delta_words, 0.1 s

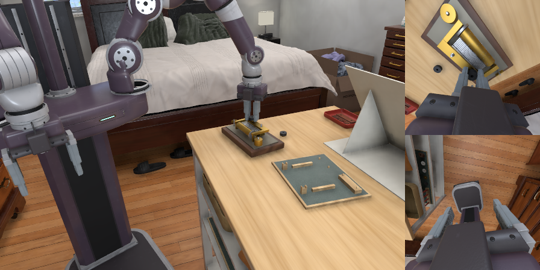R -333 320 486, 0 100 0, -82 0 -58, 94. L 149 426 963, 0 100 0, -87 0 50, 22. Base. Camera 505, -3 45 89, 100 7 0

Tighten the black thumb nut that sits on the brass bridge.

R right 0 tipaway 0 L down 1 away 1 cw 28 close 10 B500500500
